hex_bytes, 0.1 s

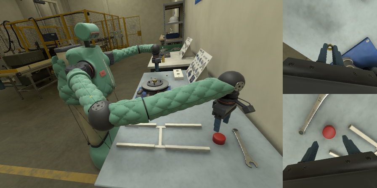R 313 432 453, 0 100 0, -81 0 -58, 72. L 115 397 1298, 0 100 0, 38 0 -92, 16. Base. Camera 535, -6 45 89, 99 12 0

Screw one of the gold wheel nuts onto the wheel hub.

8008008008008008005937988A276B7FB80F79DFFF800800800
